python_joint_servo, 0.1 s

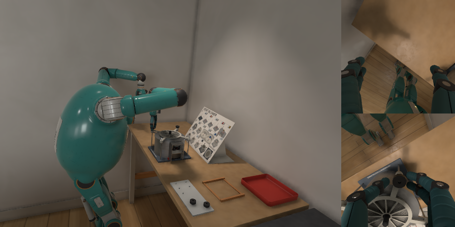R joints 109 31 -78 109 98 -83 38, 335 52 159, 0 1 -100, 45 89 1, 33, tips 0 -26 146, 12 25 146, -12 24 147. L joints 92 108 -72 125 -72 86 -17, 339 381 218, 2 0 -100, 57 -82 1, 126, tips 0 75 146, 12 -74 147, -12 -74 147. Torso joints 469. Base. Camera -112 -1209 615, 40 88 -25, 92 -39 8
right.servo_j([1.905, 0.536, -1.365, 1.904, 1.715, -1.450, 0.659])
right.gripper.move(0.033)
right.move_thumb(0.000, -0.026, 0.146)
right.move_index(0.012, 0.025, 0.146)
right.move_middle(-0.012, 0.024, 0.147)
left.servo_j([1.612, 1.893, -1.257, 2.183, -1.257, 1.503, -0.293])
left.gripper.move(0.126)
left.move_thumb(0.000, 0.075, 0.146)
left.move_index(0.012, -0.074, 0.147)
left.move_middle(-0.012, -0.074, 0.147)
torso.move(0.469)
base.move(0.000, 0.000, 0.000)

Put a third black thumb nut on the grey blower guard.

right.servo_j([1.919, 0.542, -1.349, 1.901, 1.735, -1.464, 0.656])
right.move_index(0.012, 0.024, 0.146)
right.move_middle(-0.012, 0.025, 0.147)
